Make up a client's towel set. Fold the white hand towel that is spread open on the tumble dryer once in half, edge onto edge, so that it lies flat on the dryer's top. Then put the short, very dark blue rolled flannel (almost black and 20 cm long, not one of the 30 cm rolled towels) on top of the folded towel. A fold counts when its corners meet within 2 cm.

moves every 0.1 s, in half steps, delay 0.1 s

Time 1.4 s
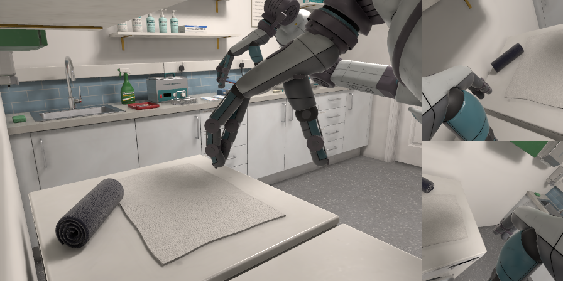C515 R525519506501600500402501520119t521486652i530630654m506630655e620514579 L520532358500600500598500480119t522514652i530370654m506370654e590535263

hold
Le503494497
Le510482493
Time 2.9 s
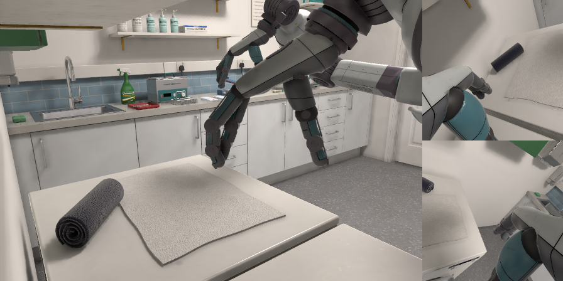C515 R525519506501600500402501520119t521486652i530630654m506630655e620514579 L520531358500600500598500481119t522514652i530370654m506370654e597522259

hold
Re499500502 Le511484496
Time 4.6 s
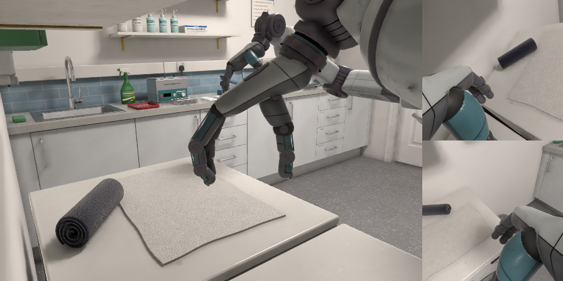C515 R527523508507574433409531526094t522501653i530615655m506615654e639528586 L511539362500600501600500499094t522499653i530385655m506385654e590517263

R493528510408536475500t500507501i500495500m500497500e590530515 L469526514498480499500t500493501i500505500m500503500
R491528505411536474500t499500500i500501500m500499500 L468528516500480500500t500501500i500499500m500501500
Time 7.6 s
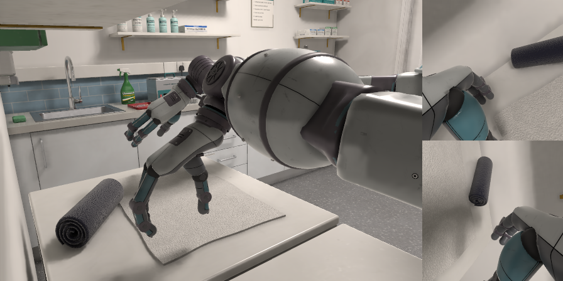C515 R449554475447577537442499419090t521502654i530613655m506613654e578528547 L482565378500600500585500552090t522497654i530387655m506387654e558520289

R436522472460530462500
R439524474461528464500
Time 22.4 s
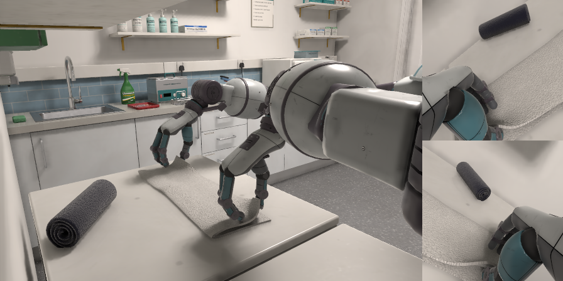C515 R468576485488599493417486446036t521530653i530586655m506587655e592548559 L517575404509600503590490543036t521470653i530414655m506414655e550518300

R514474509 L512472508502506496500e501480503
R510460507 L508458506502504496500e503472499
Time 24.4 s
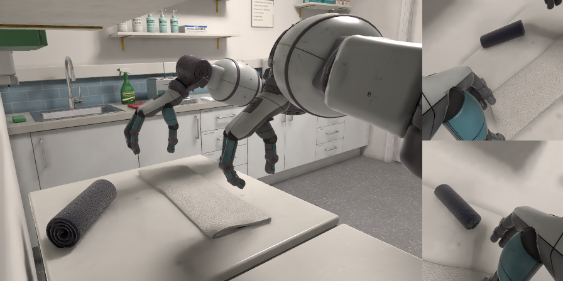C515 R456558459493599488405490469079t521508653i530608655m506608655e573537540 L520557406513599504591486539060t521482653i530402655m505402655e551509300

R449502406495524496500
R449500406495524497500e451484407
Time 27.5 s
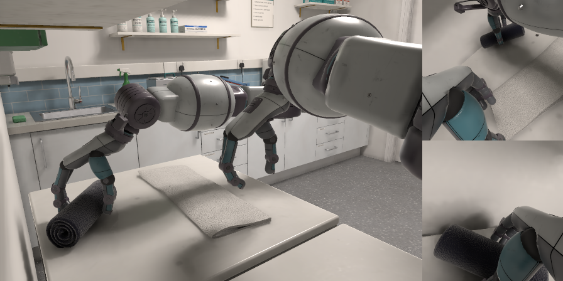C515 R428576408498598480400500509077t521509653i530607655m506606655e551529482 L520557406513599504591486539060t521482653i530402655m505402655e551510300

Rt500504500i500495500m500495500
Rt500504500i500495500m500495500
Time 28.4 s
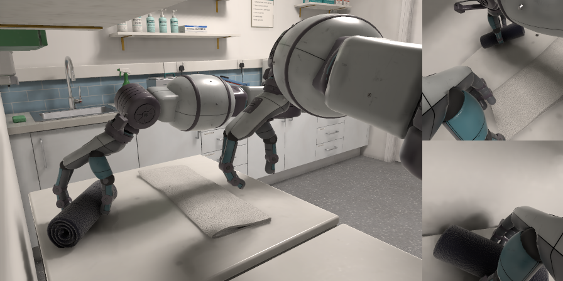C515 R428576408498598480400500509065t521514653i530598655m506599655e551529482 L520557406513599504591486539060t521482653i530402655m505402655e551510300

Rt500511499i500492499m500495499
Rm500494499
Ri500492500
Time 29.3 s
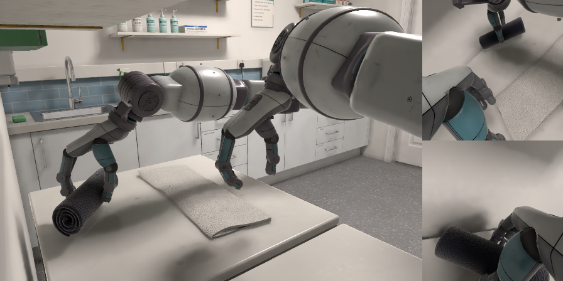C515 R431568410498598480400499508056t521518653i530595655m506596654e552525488 L519554398512599504594487530060t521482653i530402655m505402655e558510291

R581484549499472497500e527506614 L490478436500520504500
R586498553499470497500e534512617 L486476434500520504500e561508440
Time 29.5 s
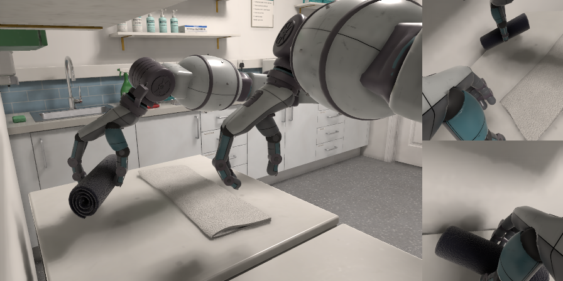C515 R438562414498598480400498500055t521519653i530594654m506595654e554523498 L518551391511599503597489523060t521482653i530402655m505402655e564511284

R588498552499468497500t501510500i500493500m500495500e540516609 L487476432499520502500e565506444
R591494551499468497500e542516599 L491474434499520502500
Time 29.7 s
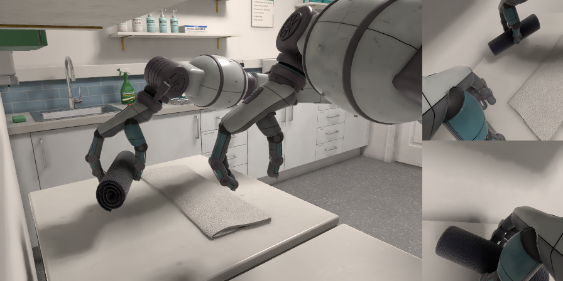C515 R447562419501598480401498490054t522520653i530594654m506595654e557525511 L516549384510600502598490515060t521482653i530402655m505402655e571512277

R591496551499468497500e544518591 L492474437500520504500
R588500552500468496500e546518585 L491480443500518504500
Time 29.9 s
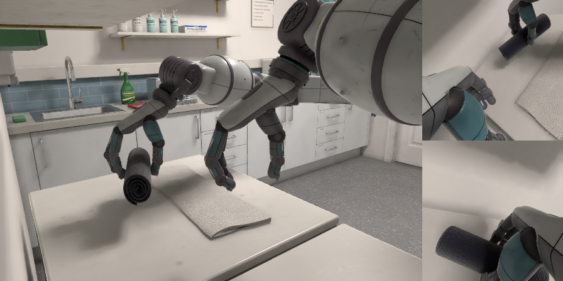C515 R457561425502598480402498478053t522520653i530593655m506594655e562526522 L515546377509600501599491508060t521482653i530402655m505402655e577513272

R588500552500468496500e547518579 L492484455501514503500
R588502552500468496500e548516573 L495492473
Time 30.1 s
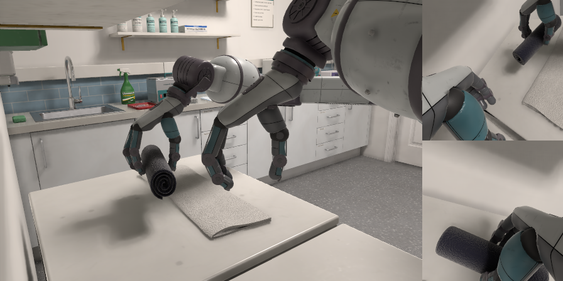C515 R467561430505598481406498467051t522521653i530592655m506593655e567528532 L514543370507600500600493501060t521482653i530402655m505402655e584514267

R586508548499468497500t500512498i500492498m500494499e549520567 L498496490500502500500
R562532538499476497500e539528549
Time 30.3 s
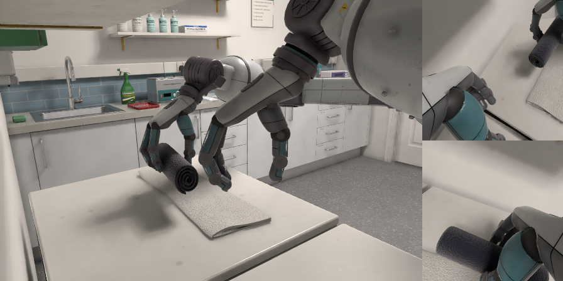C515 R476561436507598482410499457051t522521653i530592655m506593655e572530540 L514542367507600501600493497060t521482653i530402655m505402655e587515265

R538560522500486496500e528540530
R515564509e514534513
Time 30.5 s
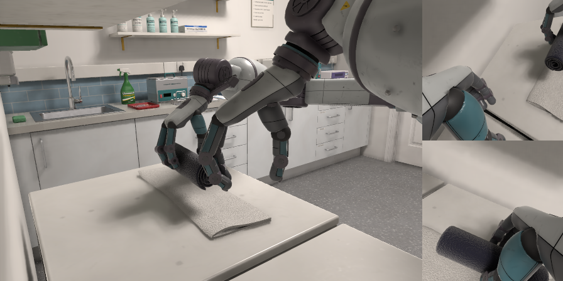C515 R482562439508598482414498450050t522522653i530591655m506592655e577533546 L514542367507600500600493497060t521482653i530402655m505402655e587515265

R505550504499498497500e508524506
R502526501e504512502
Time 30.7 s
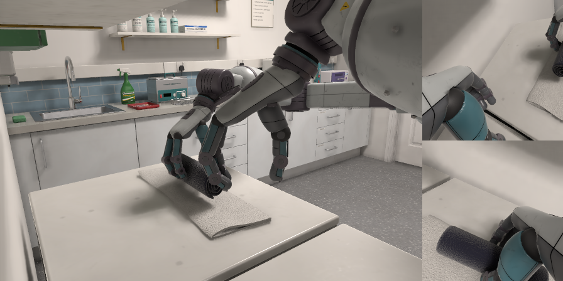C515 R486570441510598483416499446048t522522653i530590654m506591655e579537548 L514542367507600500600493497060t521482653i530402655m505402655e587515265

R503510499
hold
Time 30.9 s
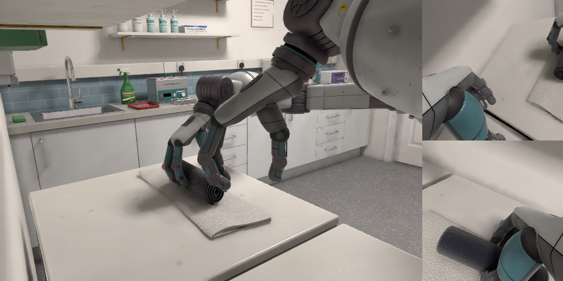C515 R486574441511598482416499446047t521523653i530590654m506591654e579538548 L514542367507600500600493497060t521482653i530402655m505402655e587515265

hold
hold
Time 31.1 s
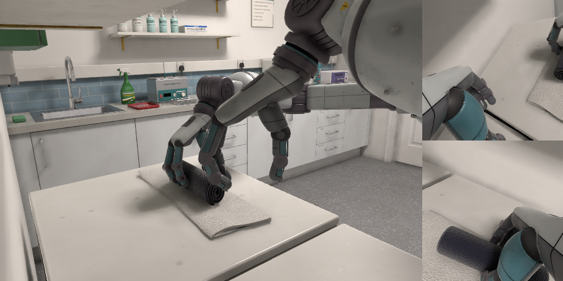C515 R486574441510598482416499446047t521523653i530590654m506591654e579538548 L514542367507600500600493497060t521482653i530402655m505402655e587514265

Rt500506500i500496500m500498500
Rt500501500i500499500m500499500
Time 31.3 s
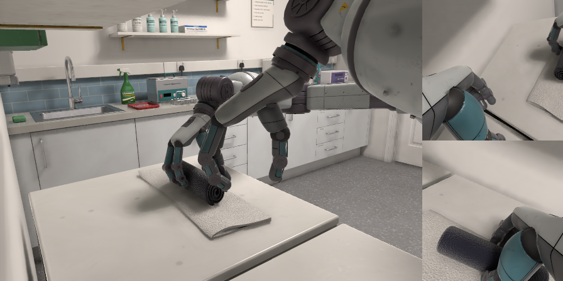C515 R486574441511598482416499446046t521524653i530590654m506591654e579538548 L514542367507600500600493497060t521482653i530402655m505402655e587515265

Rt500499500i500501500m500501500
Rt500499500
Rt500499500i500501500m500502500
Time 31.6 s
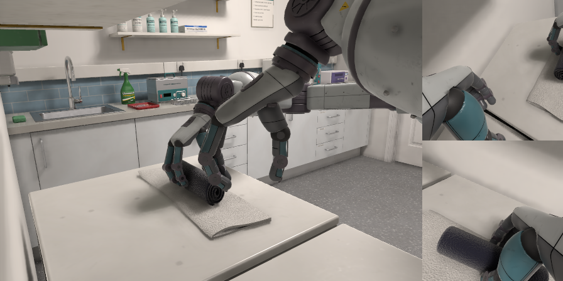C515 R486574441511598482416499446049t522522653i530591654m506592655e579538548 L514542367507600500600493497060t521482653i530402655m505402655e587515265

Rt500499500i500501500
Rt500496500i500505500m500504500
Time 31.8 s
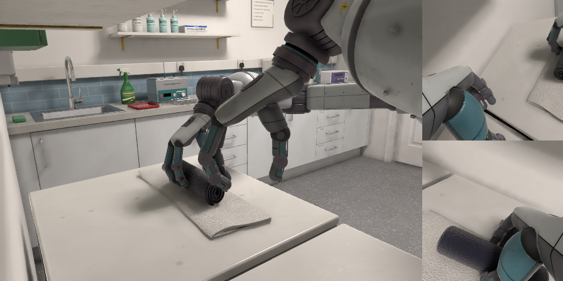C515 R486574441511598482416500446051t522521653i530592654m506593655e579538548 L514542367507600500600493497060t521482653i530402655m505402655e587515265

Rt500492500i500510500m500508500
Rt500488500i500512500m500511500
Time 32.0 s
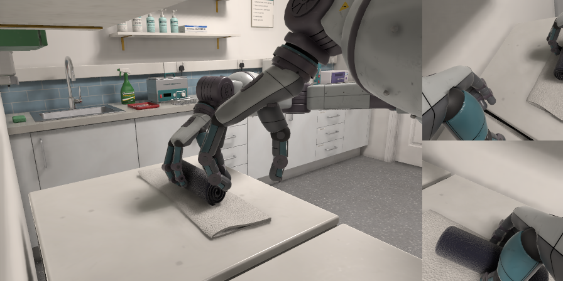C515 R486574441511598482416500446055t522519653i530594654m506595655e579538548 L514542367507600500600493497060t521482653i530402655m505402655e587515265

Rt500488500i500512500m500512500
Rt500490500i500511500m500511500
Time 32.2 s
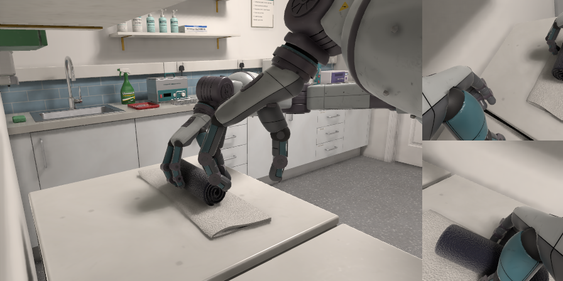C515 R486574441511598482416499446070t522512653i530603654m506602655e579538548 L514542367507600500600493497060t521482653i530402655m505402655e587515265

Rt500491500i500511500m500511500
Rm500508500
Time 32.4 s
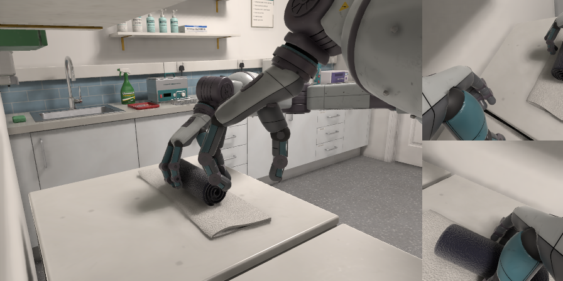C515 R486574441511598482416499446080t521507653i530608654m505607655e579538548 L514542367507600500600493497060t521482653i530402655m505402655e587515265

Rt500496500
hold
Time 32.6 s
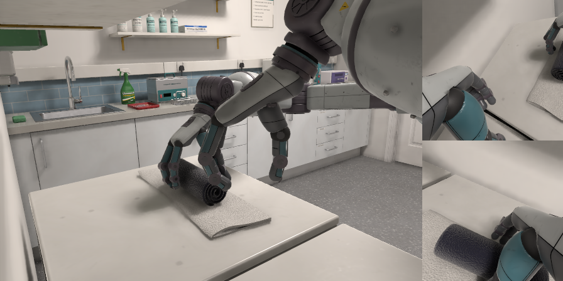C515 R486574441511598482416499446093t521501653i530615654m505614655e579538548 L514542367507600500600493497060t521482653i530402655m505402655e587515265

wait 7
R500490500
R500464500
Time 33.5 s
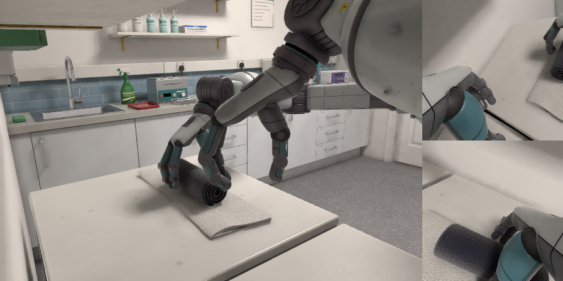C515 R486574441511598482416499446095t521500653i530615654m505615655e579538548 L514542367507600500600493497060t521482653i530402655m505402655e587515265

R499434502
R497416505e493456497
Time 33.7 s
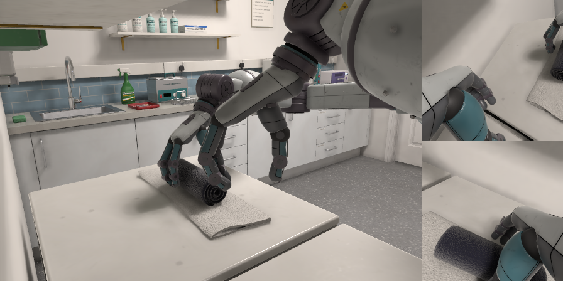C515 R486572441511598482416500446095t521500653i530615654m505615655e579537548 L514542367507600500600493497060t521482653i530402655m505402655e587515265

R491412515e495452497
R479418532
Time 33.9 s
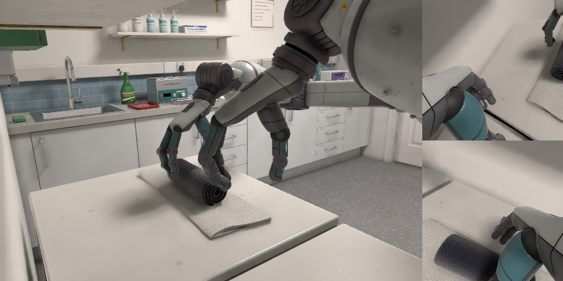C515 R486564442511598482416499446095t521500653i530615654m505615655e579533547 L514542367507600500600493497060t521482653i530402655m505402655e587515265

R474434543
R474452543
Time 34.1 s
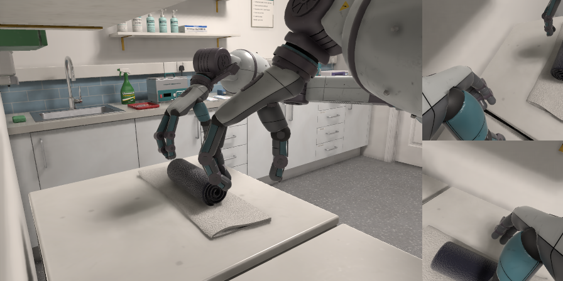C515 R484553445510598482416499446095t521500653i530615654m505615655e578528547 L514542367507600500600493497060t521482653i530402655m505402655e587514265

R478466534
R488484516
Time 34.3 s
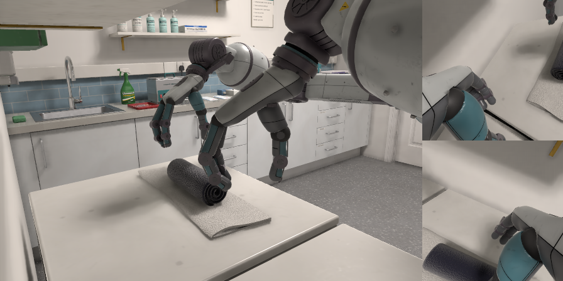C515 R481547450511598482416499446095t521500653i530615654m505615655e578526547 L514542367507600500600493497060t521482653i530402655m505402655e587515265

hold
R500500500
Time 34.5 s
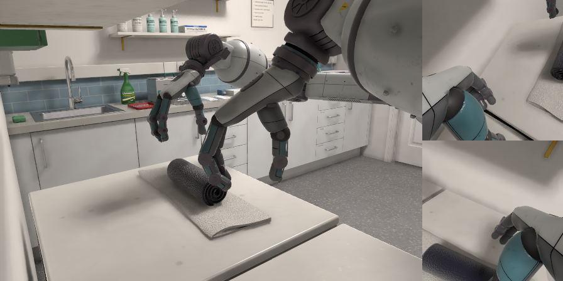C515 R479545452511598482416499446095t521500653i530615654m505615655e578525547 L514542367507600500600493497060t521482653i530402655m505402655e587515265

hold
hold
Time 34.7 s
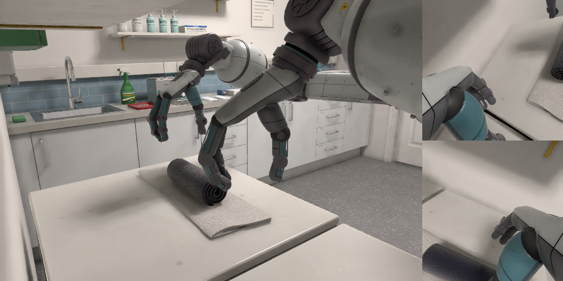C515 R479545452511598482416499446095t521500653i530615654m505615655e578525547 L514542367507600500600493497060t521482653i530402655m505402655e587515265

hold
hold
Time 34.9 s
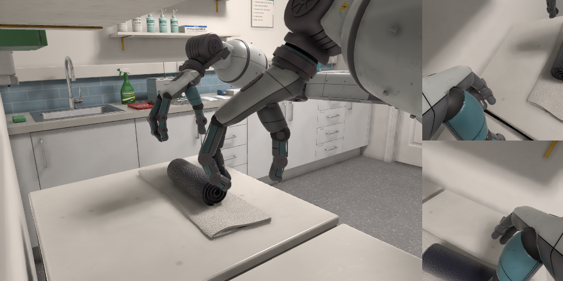C515 R479545452511598482416499446095t521500653i530615654m505615655e578525547 L514542367507600500600493497060t521482653i530402655m505402655e587515265

hold
hold
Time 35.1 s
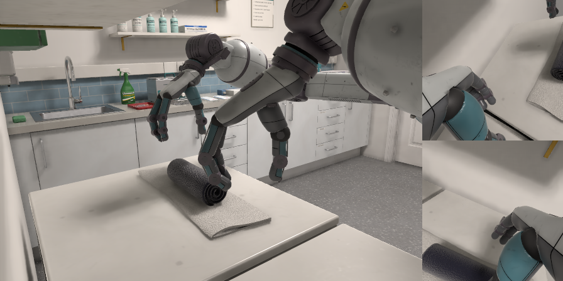C515 R479545452511598482416499446095t521500653i530615654m505615655e578525547 L514542367507600500600493497060t521482653i530402655m505402655e587515265

hold
hold
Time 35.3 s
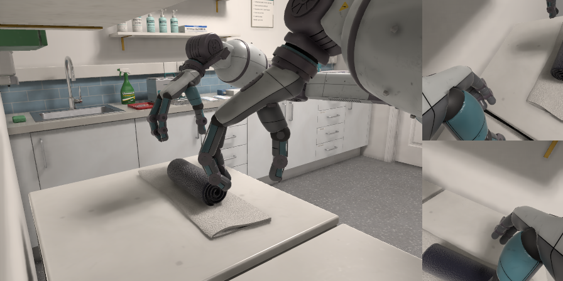C515 R479545452511598482416499446095t521500653i530615654m505615655e578525547 L514542367507600500600493497060t521482653i530402655m505402655e587515265

done
